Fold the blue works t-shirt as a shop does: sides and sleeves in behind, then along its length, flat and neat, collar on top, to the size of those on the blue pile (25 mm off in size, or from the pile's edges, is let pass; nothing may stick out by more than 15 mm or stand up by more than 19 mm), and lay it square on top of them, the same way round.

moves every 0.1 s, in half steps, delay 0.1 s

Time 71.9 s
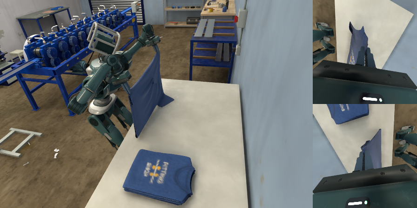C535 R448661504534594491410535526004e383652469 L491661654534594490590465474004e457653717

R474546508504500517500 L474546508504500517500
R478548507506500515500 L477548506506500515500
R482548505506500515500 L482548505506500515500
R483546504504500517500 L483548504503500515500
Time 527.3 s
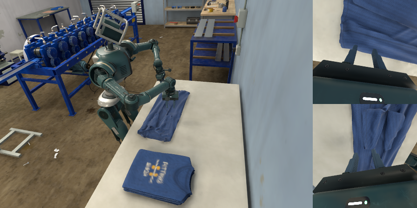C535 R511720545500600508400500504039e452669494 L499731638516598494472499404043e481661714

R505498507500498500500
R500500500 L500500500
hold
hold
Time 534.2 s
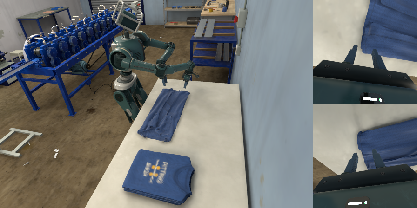C535 R549738643483598505466499406042e495672600 L504739661516598493467499406043e522678735

hold
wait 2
R500500500
hold
L499500498
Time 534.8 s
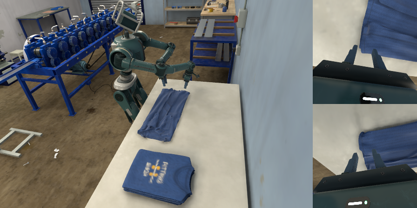C535 R549739644484599505468499405042e495673603 L504739660516598493467499405043e522679734

R499500498
hold
hold
hold
R500510500497500502503 L500508500496500501500
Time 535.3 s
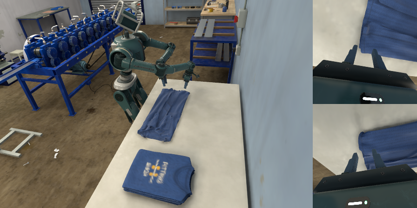C535 R549739644484599505468499405042e495673602 L504739660516598493467499405043e522679733

R501520502494500502504 L500518500494500502503
R499528503492500503500 L499528503492500503500
R500534500492500503500 L499534503492500503500
R500538500 L499538503e492512513
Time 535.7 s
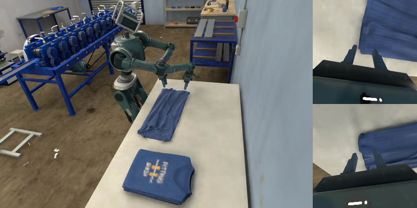C535 R549743644482598501468495405046e495673607 L504742660515598489467495406046e520681736

R500540500 L500538500497500499500e493512505
R500540500498500501500 L499538498e493514500
R500534500 L500532500
R501518502 L500518500
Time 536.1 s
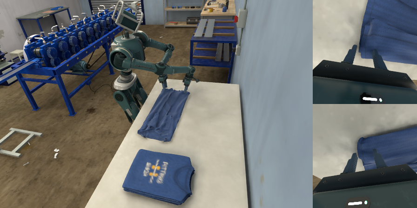C535 R549752643481598499468492406046e494676616 L504751660514598487468492406046e519684738

R500506500
hold
L500500500
hold
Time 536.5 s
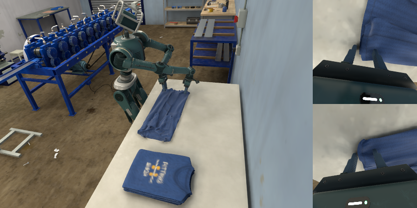C535 R549754644481598498468492406046e493677620 L504753660514598487468492406046e518685737

R500500500500500500495 L500500500500502500494
R501500497 L501500497
R499500496500500500491 L499500496500500500494
R498500494 L498500494
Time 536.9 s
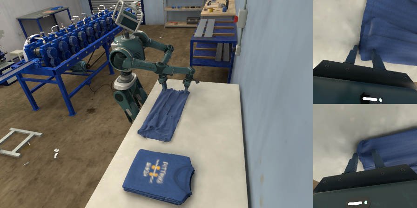C535 R549754644481598498468492406041e493677620 L504753660514598487467492406040e518685737

R498500494500500500491 L498500494500500500492
R498500494 L498500494
R498500494500500500496 L497500495500500500496
R498500494 L497500495
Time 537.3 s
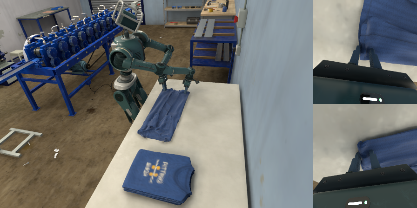C535 R549754642481598498468492406027e493677616 L503753659514598487467492406027e518685736

R497498495500500500494 L498500494500500500494
R498498494 L498500494
R498500494500500500494 L498500494500500500494
R498500494 L498500494
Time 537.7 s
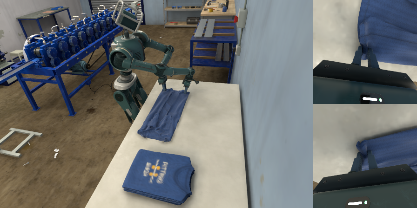C535 R549754641481598498468492406017e493678613 L503753658514598487467492406017e518686735

R498500494500500500497 L498500494500500500497
R498500494 L498500494
R497500495 L497500495
hold
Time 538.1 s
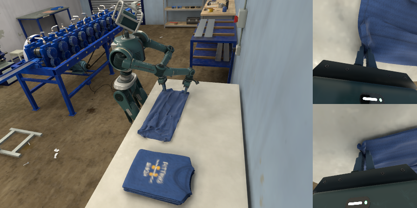C535 R548754640481598498468492406008e493678610 L502753656514598487467492406009e518686733

hold
hold
R500500500500500500495 L502500499500500500495
hold
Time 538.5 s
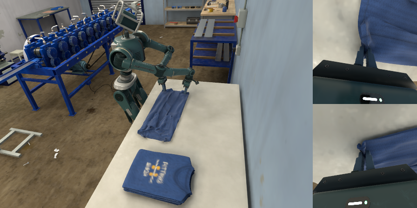C535 R548754639481598498468492406007e493678609 L502753656514598487467492406009e518686733

hold
L500500500
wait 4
R499488498502500499500 L499488498503500501500
R499472496503500498500 L498474497
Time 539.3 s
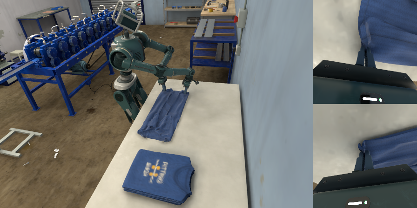C535 R548753639481598498468492406004e493678609 L502753656514598487467492406004e518686733

R498462494506500498500 L497462492503500498500
R495458493 L497458492506500498500
R497456492504500499500 L497456492506500498500
R497456492506500498500 L497458492506500498500
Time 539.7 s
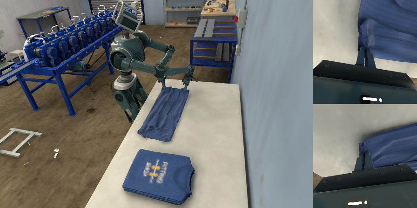C535 R547745638482598501468495405004e494675600 L502744654515598490467496406004e520684730

R498460494506500498500 L498464494
R498468494 L499470496503500498500
R498484497 L499482498e508484487
R500494500 L499494498e505490494
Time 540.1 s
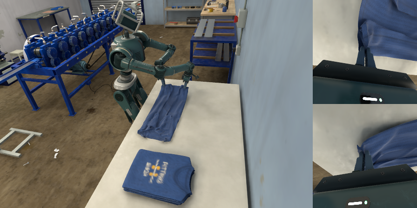C535 R547737637483599504468499405004e494672593 L501737653517598493467499406004e522680726

hold
hold
hold
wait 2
R498482494 L498482494
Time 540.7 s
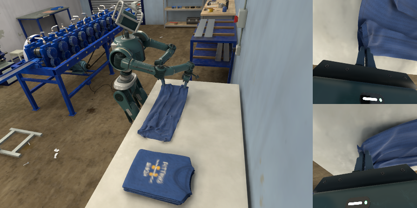C535 R547737637483598504468499405004e494672593 L501737653517598493467499406004e523679725

R497462488 L495462486
R494450480 L491450477
R489448473 L490448471501500502500
R489448466 L489448466
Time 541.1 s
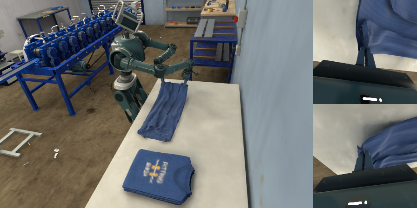C535 R546728633484599504468499405004e494669589 L500728649517598493467499406004e524677721

R488450465 L487450463
R488458465 L487458463
R489468466 L490468468
R495484482 L495482482
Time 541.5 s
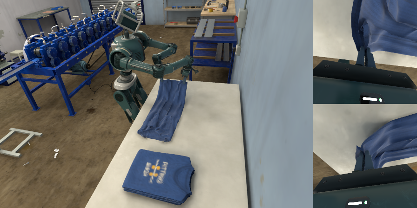C535 R543718626484599504468499405004e492664580 L497718642516598493467499406004e525673711

R498496494
R500500500 L500500500
hold
hold
hold
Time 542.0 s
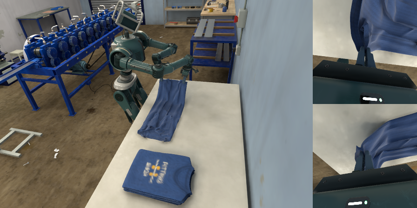C535 R543717624483598504468499405004e491663578 L497717640516598493467499406004e525672708

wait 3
B500498500
B500495500
B499493500
B499490500
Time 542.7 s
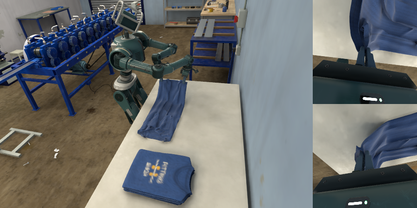C535 R543717623483598504468499405004e491663577 L496717639516598493467499406004e525672707

B499487500
B499483500
B499481500
B499479500
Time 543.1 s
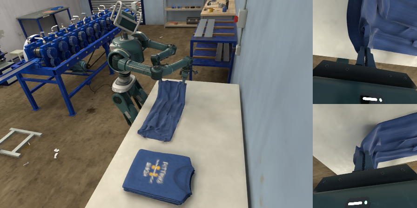C535 R540717617483598504468499405004e489663571 L494717633516598493467499406004e523672702

B499476500
B499473500
B498471500
B498470500
